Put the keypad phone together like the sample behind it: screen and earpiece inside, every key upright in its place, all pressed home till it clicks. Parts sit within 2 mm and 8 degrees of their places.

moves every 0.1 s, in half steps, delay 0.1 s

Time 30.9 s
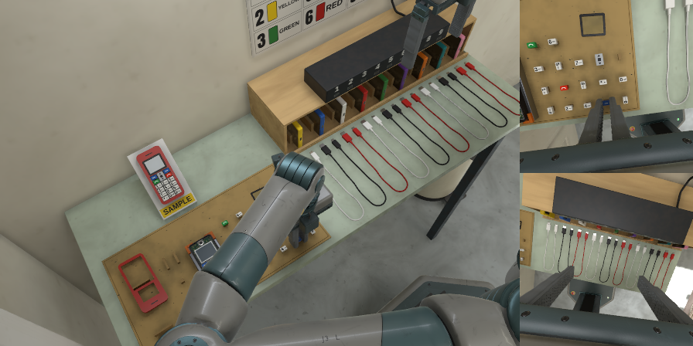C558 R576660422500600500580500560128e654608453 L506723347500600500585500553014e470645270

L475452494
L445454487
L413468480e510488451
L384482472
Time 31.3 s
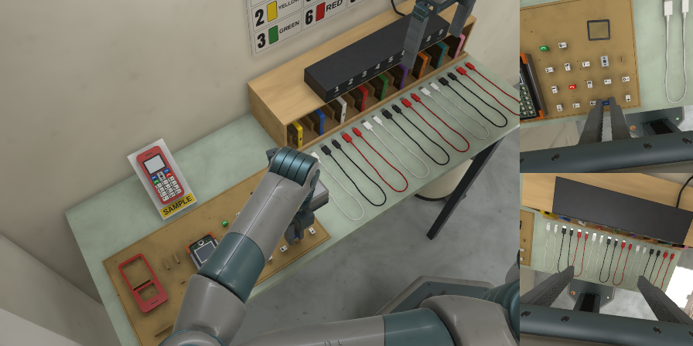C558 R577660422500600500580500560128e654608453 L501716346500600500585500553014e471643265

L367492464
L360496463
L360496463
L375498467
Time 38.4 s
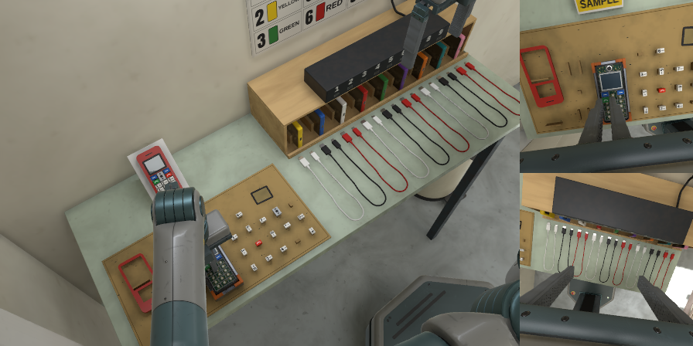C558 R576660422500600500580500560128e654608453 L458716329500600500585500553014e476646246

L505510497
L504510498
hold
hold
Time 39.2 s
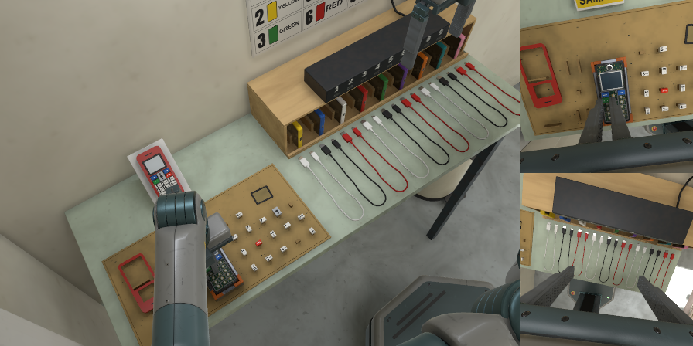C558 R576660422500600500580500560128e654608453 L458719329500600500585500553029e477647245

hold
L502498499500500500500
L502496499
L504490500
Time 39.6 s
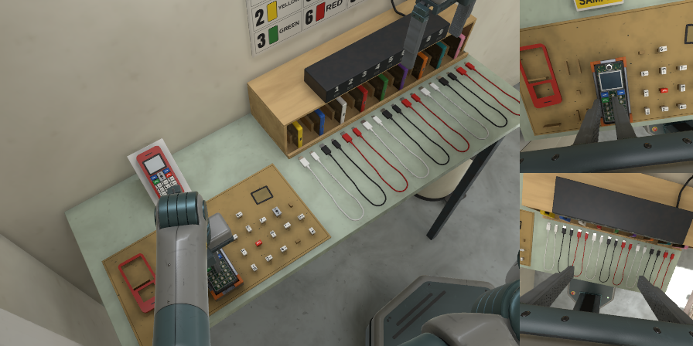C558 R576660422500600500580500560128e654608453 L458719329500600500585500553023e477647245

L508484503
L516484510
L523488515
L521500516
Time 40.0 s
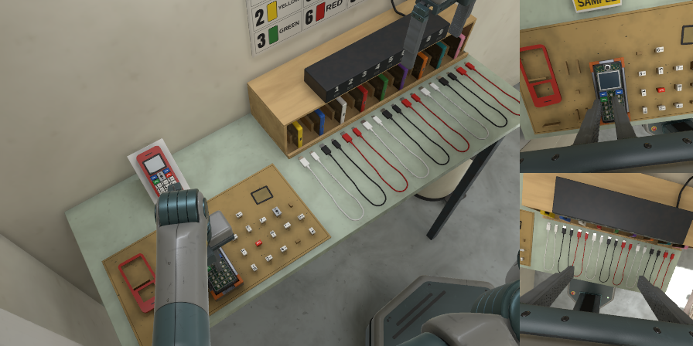C558 R576660422500600500580500560128e654608453 L460717330500600500585500553023e476646246

L514510511
L507516505
L505516502
L504514500
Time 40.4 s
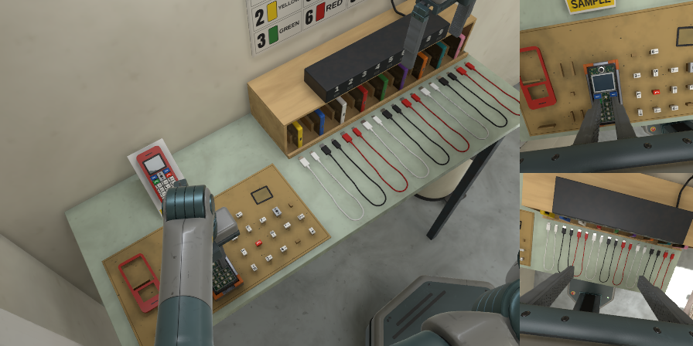C558 R577660422500600500580500560128e654608453 L461718331499600500585501553022e476646247

hold
L502502499
L507492501
L528482516e495488518
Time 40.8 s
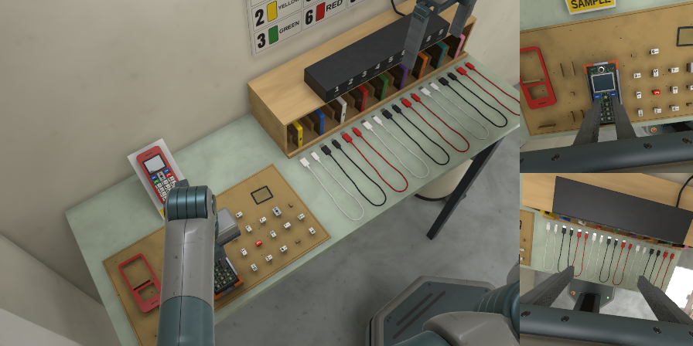C558 R576660422500600500580500560128e654608453 L461718331499600500585501553023e476647247

L557476530
L591478549
L613490559
L614512560
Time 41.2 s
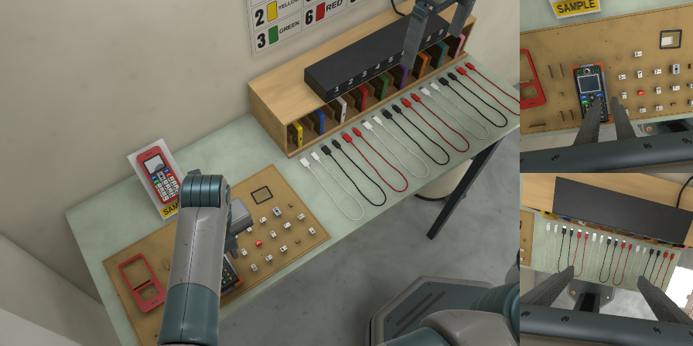C558 R577660422500600500580500560128e654608453 L472715338499600500585501553023e474645252

L599530552
L566536535
L536534518
L516524506
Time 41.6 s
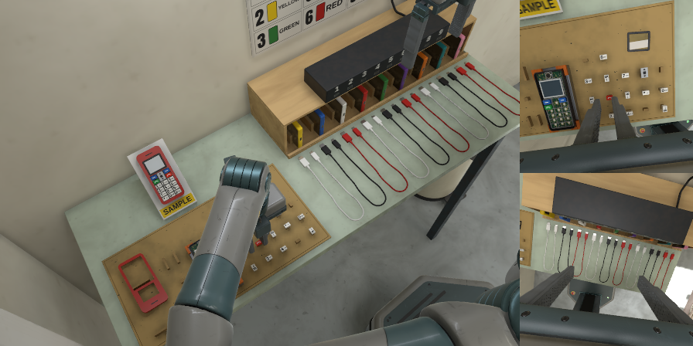C558 R576660422500600500580500560128e654608453 L484720344499600500585501553023e472645260

L506516499
hold
L502502499
hold
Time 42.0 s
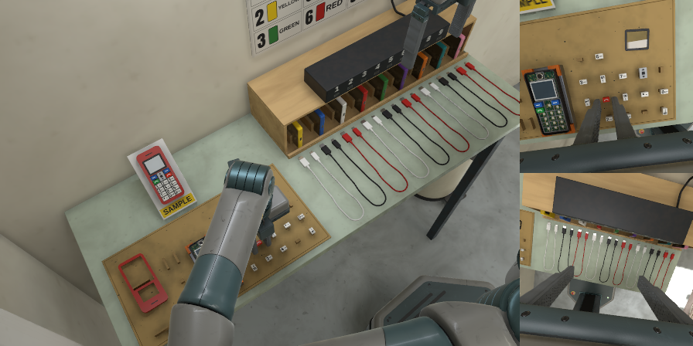C558 R576660422500600500580500560128e654608453 L485723344500600500585500553023e472646261

hold
hold
L502498499500500500496
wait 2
L504498500500500500496
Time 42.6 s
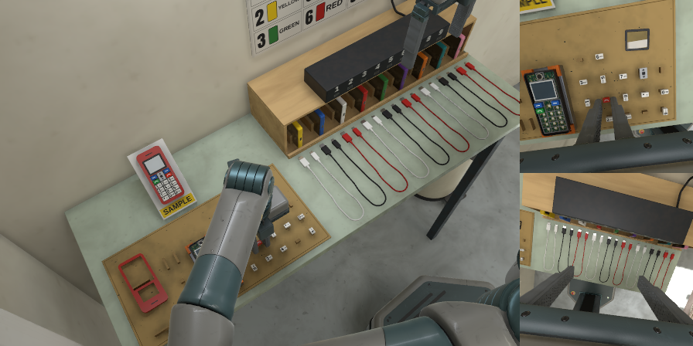C558 R576660422500600500580500560128e654608453 L485723344500600500585500553019e472646260

hold
L504498500500500500496
hold
L502498499
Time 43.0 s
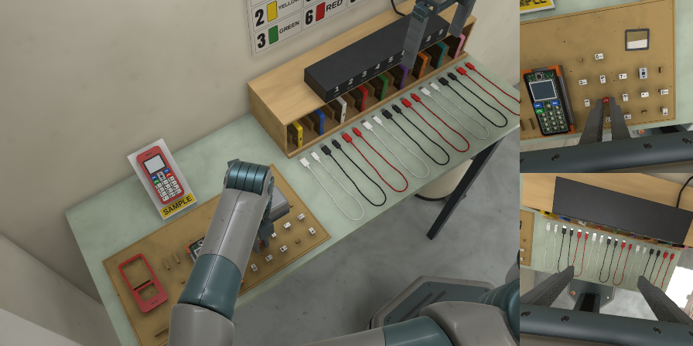C558 R576660422500600500580500560128e654608453 L485723344500600500585500553013e472646261

L502490499
L502478499
L483462488e504482489
L448448470
L411452450
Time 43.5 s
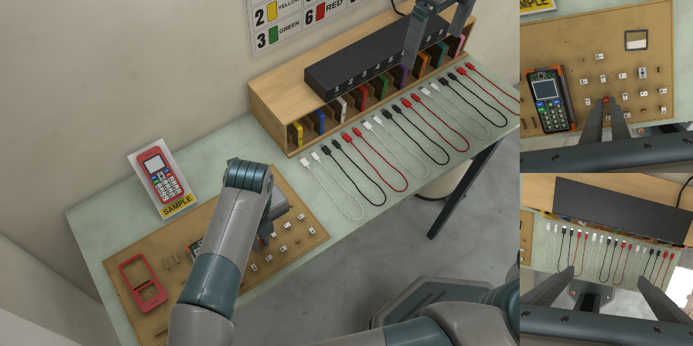C558 R576660422500600500580500560128e654608453 L483720344500600500585500553014e473645258

L388470434
L398490436
L433502457
hold
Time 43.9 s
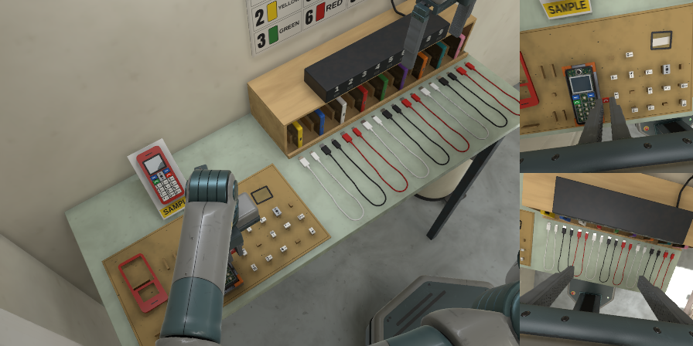C558 R576660422500600500580500560128e654608453 L467715335501600500585499553014e475645249

hold
hold
hold
hold
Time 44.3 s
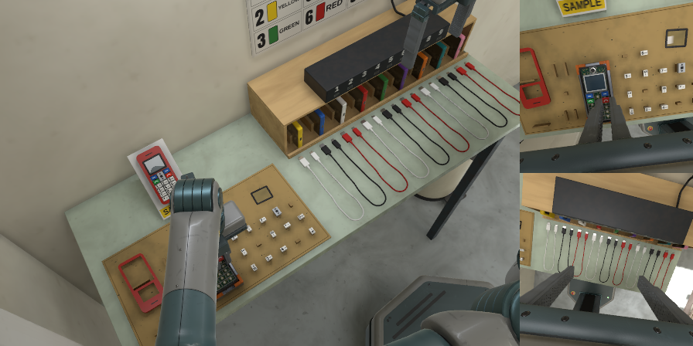C558 R577660422500600500580500560128e654608453 L465716333500600500585500553014e475645248

L503504496
L503508496
L504512498
L504514500
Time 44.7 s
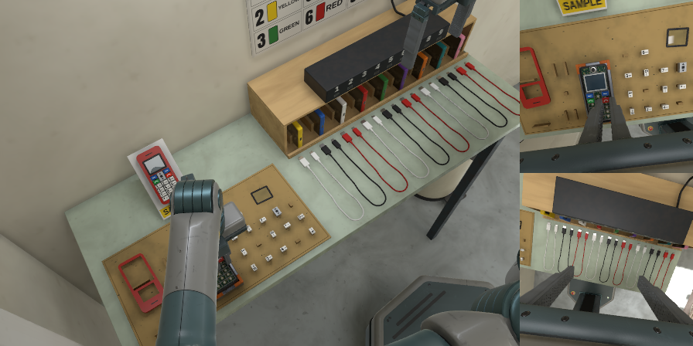C558 R576660422500600500580500560128e654608453 L465717333500600500585500553014e476646248

hold
hold
hold
hold
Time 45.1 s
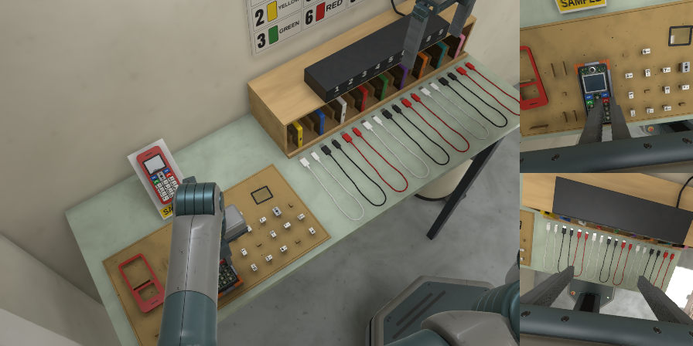C558 R576660422500600500580500560128e654608453 L465719333500600500585500553014e475646248

L502498499500500500515
L502498499500500500509
hold
hold
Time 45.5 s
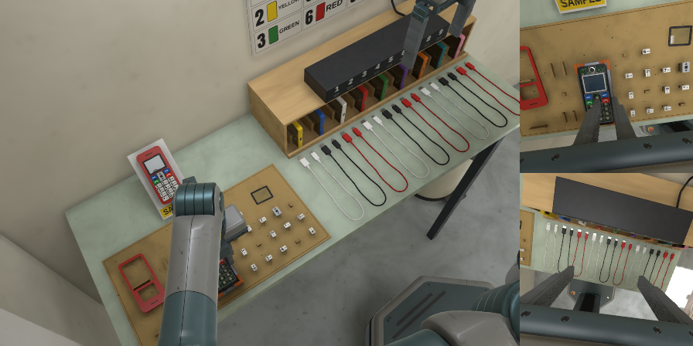C558 R576660422500600500580500560128e654608453 L465719333500600500585500553023e475646248

L504494500
L505486502
L512482507
L521484516
L522494518
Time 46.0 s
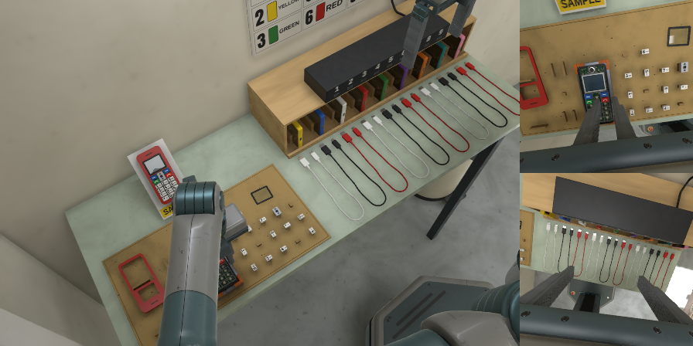C558 R576660422500600500580500560128e654608453 L466717333500600500585500553023e475646249

L518506514
L511514508
L505516502
L504514500
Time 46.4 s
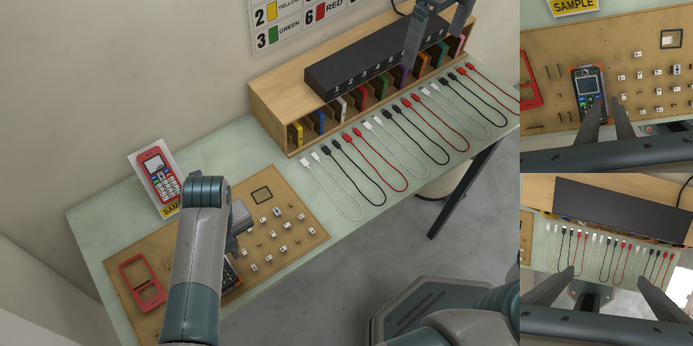C558 R576660422500600500580500560128e654608453 L468718336500600500585500553023e475646251

hold
L504506500
L504496498
L513488509e496490515
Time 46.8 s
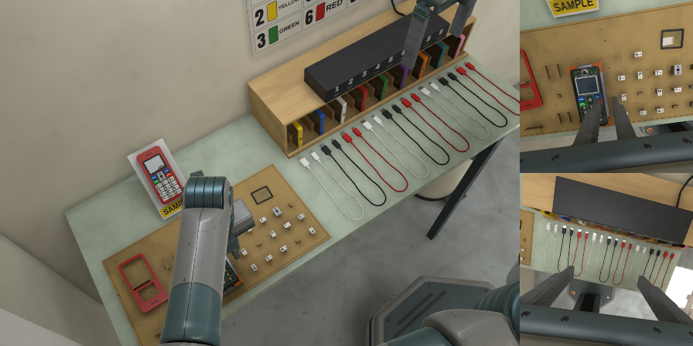C558 R577660422500600500580500560128e654608453 L468718336499600500585501553023e475646251

L530480530
L557478557
L580484586
L598494606
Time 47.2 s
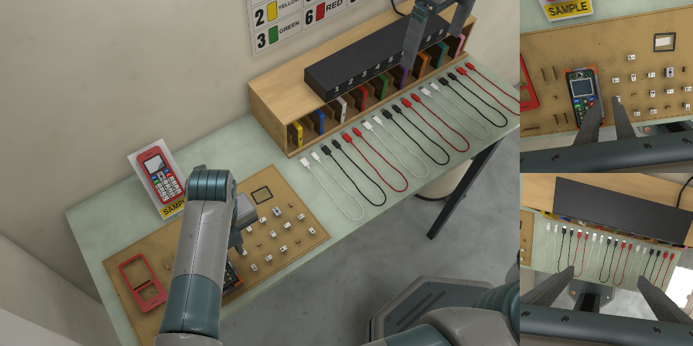C558 R576660422500600500580500560128e654608453 L473716341500600500585500553023e473644258

L608500617e479482639
L603508610
L588520595
L565528569
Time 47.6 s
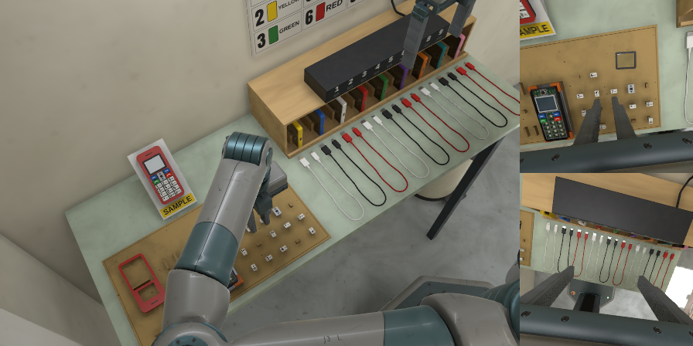C558 R576660422500600500580500560128e654608453 L488717358500600499585501553023e470642278

L539532539
L519528517
L509520505
L504512500
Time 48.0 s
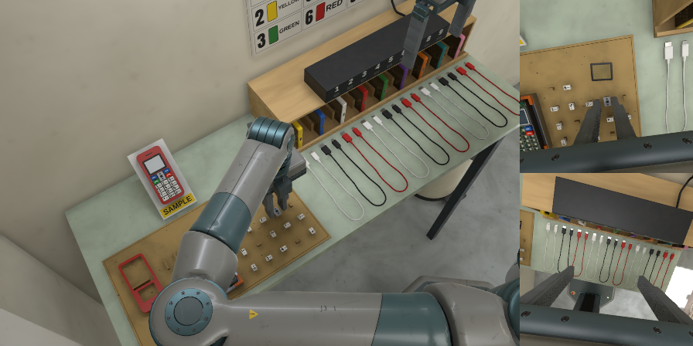C558 R576660422500600500580500560128e654608453 L494721365500600499585500553023e470644284

hold
hold
hold
hold
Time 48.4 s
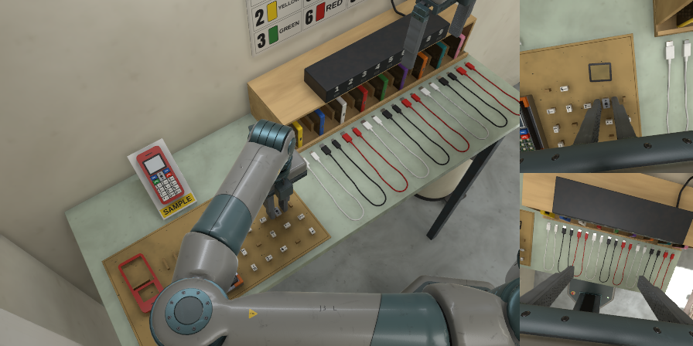C558 R576660422500600500580500560128e654608453 L494723365500600500585500553023e470644284

L504498498500500500496
hold
hold
L502498499501500502496
hold
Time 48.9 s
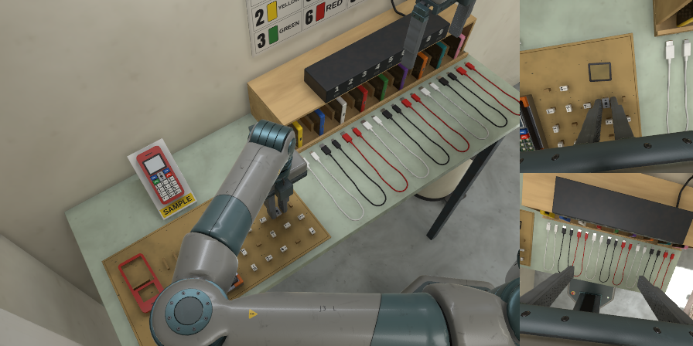C558 R576660422500600500580500560128e654608453 L495723365500600500585500553015e470644284

L502498499500500500496
hold
hold
L502492499
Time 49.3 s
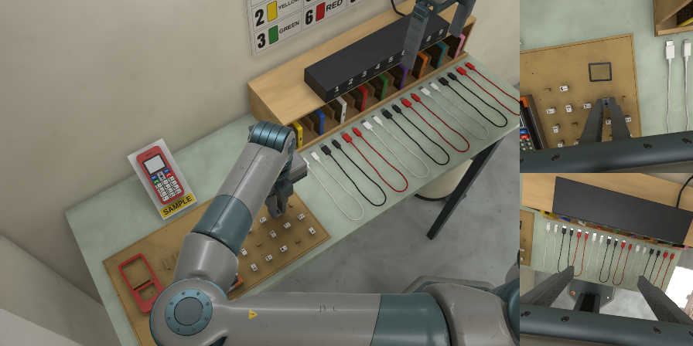C558 R576660422500600500580500560128e654608453 L494723365500600500585500553014e470644284

L504482500
L496468491
L481454478
L455454457
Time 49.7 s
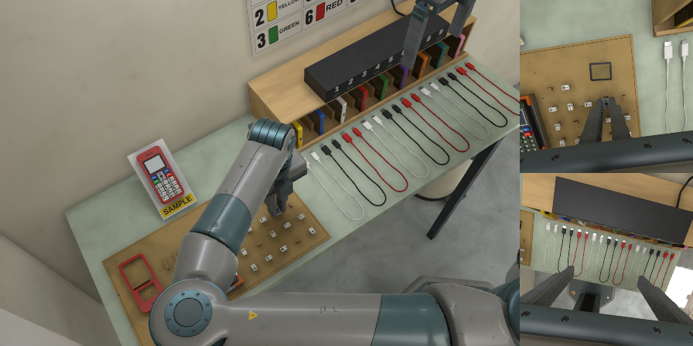C558 R576660422500600500580500560128e654608453 L494719364500600500585500553014e470643282

L430466434
L409482413e509500400
L393490399e515504388
L387494395
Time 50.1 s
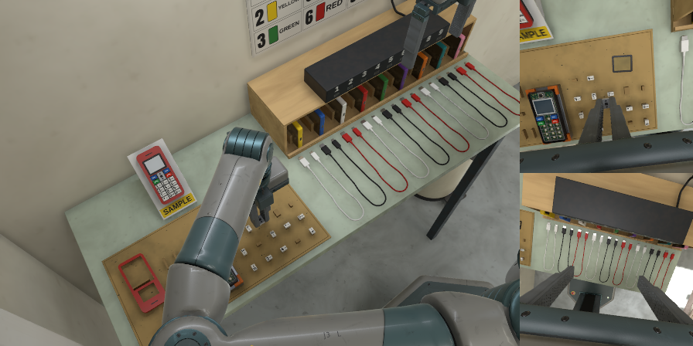C558 R576660422500600500580500560128e654607453 L481715352501600500585499553014e471642268

L387498395
L401502406
L418504422
L444506445
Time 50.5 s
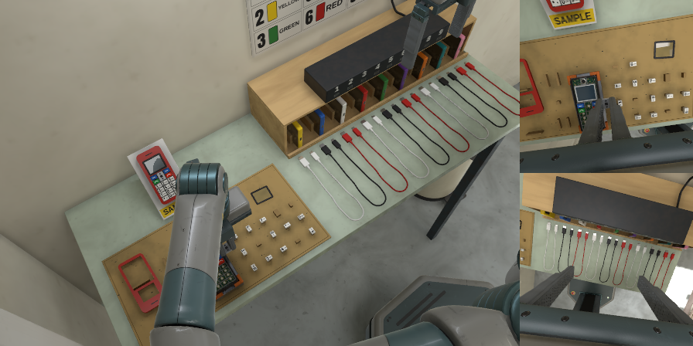C558 R576660422500600500580500560128e654608453 L464715337501600500585499553014e474645252

L469504468
L489504486
L497500495
hold
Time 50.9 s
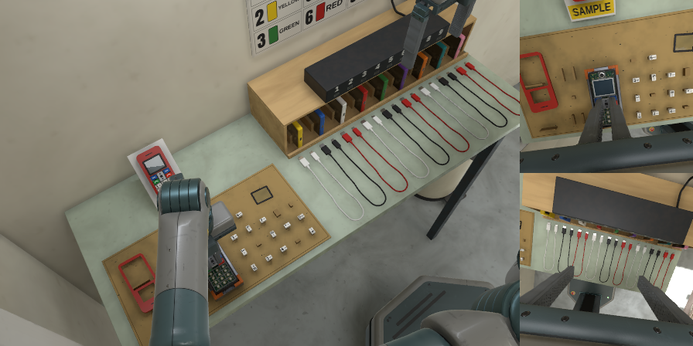C558 R576660422500600500580500560128e654608453 L460717333500600500585500553014e475646249

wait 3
L503500501
L504502503
L504506503
L503506501
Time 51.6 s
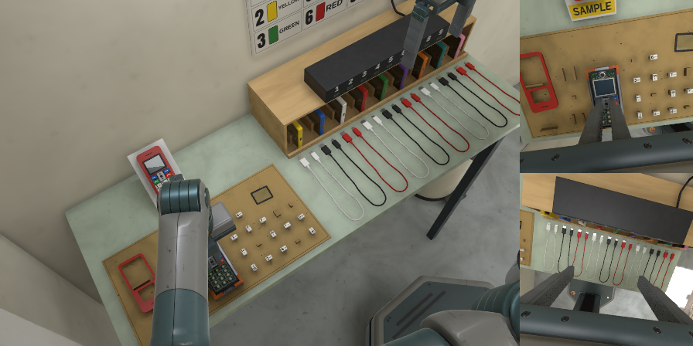C558 R576660422500600500580500560128e654608453 L460717333500600500585500553014e475646250

hold
hold
hold
hold
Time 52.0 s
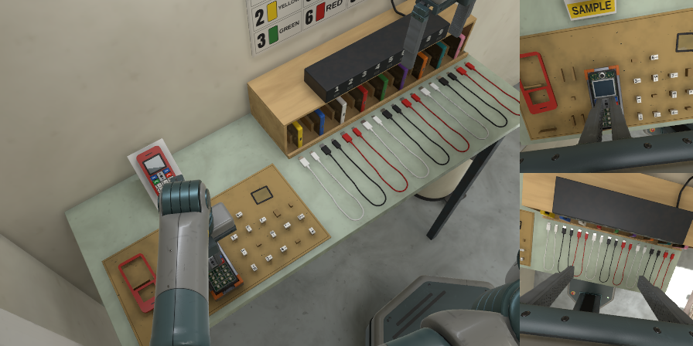C558 R576660422500600500580500560128e654608453 L460718333500600500585500553014e475646250

L503498501501500502514
L503498501501500502509
hold
hold
L504494500
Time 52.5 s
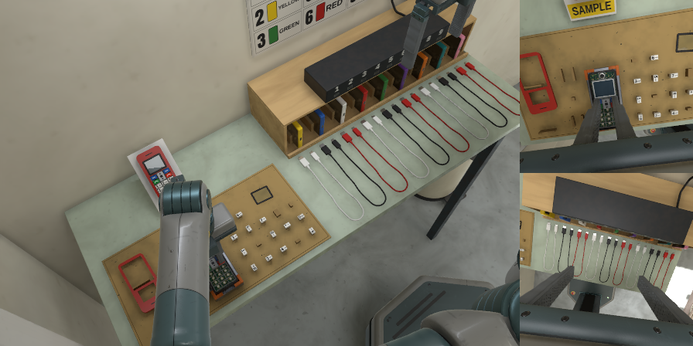C558 R576660422500600500580500560128e654608453 L460718334499600500585500553023e475646249

L504490500
L511488504
L520488510
L527494514
L520504510
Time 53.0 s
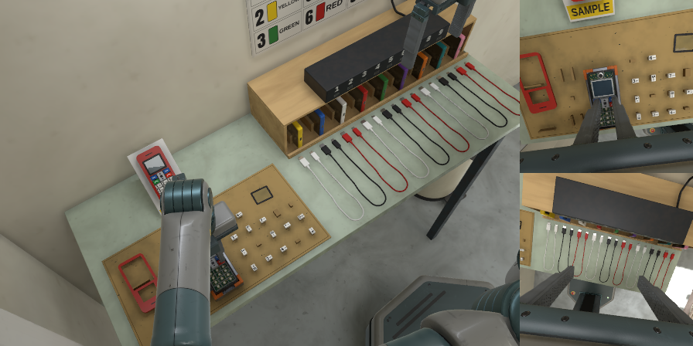C558 R576660422500600500580500560128e654608453 L461717334499600500585500553023e475646250

L512514506
L504516500
L502512499
L504510498
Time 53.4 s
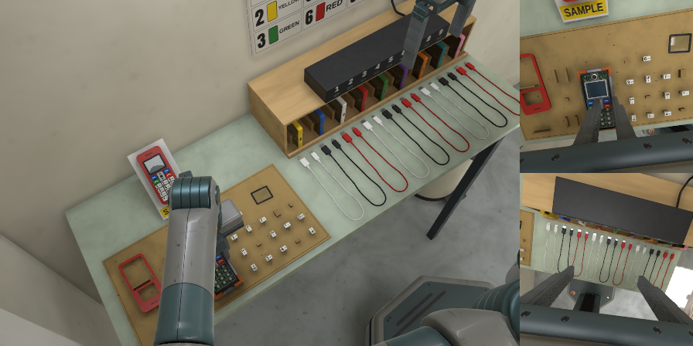C558 R577660422500600500580500560128e654608453 L463718336499600500585501553023e475646251

L504504498
L504492498
L504484498499508498500e499488507
L509476500499518498500
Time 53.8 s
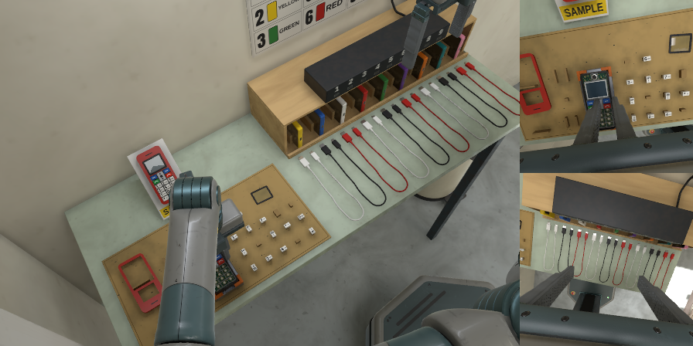C558 R576660422500600500580500560128e654608453 L463718336499600500585501553023e475646251

L512476503500536500500
L520482504500556500500
L521490507500574500500
L524494508500590500500
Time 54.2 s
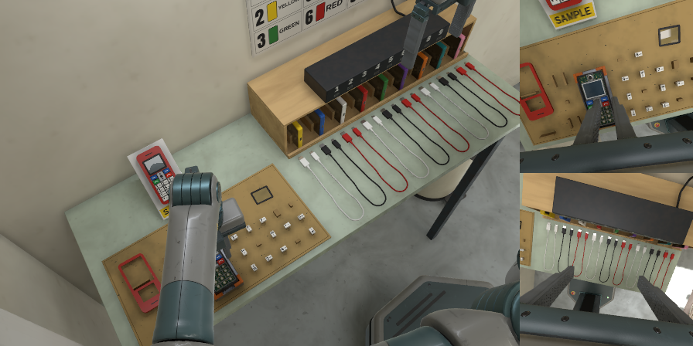C558 R577660422500600500580500560128e654608453 L465715336499600500594501535023e475644251

L528498511500600500500
L530498512500608500500
L530498512500610500500e495496518
L532498511498612501500e495492518
